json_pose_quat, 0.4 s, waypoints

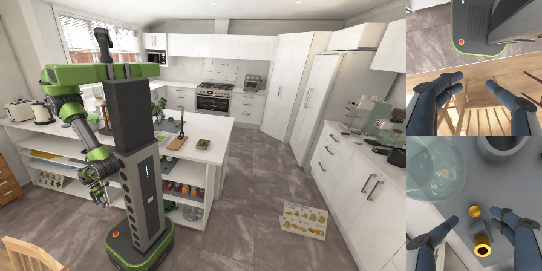R 459 -781 960, 0 0 -100, -100 7 0, 55, tips 0 -37 145, 12 35 147, -12 35 146. L 36 218 761, 0 0 -100, -100 0 0, 40, tips 0 29 145, 12 -28 146, -12 -28 146. Base. Camera -915 584 1675, 44 -78 -44, -86 -51 4
{"right": {"position": [0.459, -0.781, 0.960], "rotation": [0.000, -0.681, 0.732, -0.001], "gripper": 0.055, "thumb": [0.000, -0.037, 0.145], "index": [0.012, 0.035, 0.147], "middle": [-0.012, 0.035, 0.146]}, "left": {"position": [0.036, 0.218, 0.761], "rotation": [0.001, -0.708, 0.706, 0.002], "gripper": 0.040, "thumb": [0.000, 0.029, 0.145], "index": [0.012, -0.028, 0.146], "middle": [-0.012, -0.028, 0.146]}, "base": [0.000, 0.000, 0.000]}

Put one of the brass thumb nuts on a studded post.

{"right": {"position": [0.459, -0.781, 0.932], "rotation": [-0.001, -0.681, 0.732, -0.003]}, "left": {"index": [0.012, -0.027, 0.147], "middle": [-0.012, -0.027, 0.147]}}
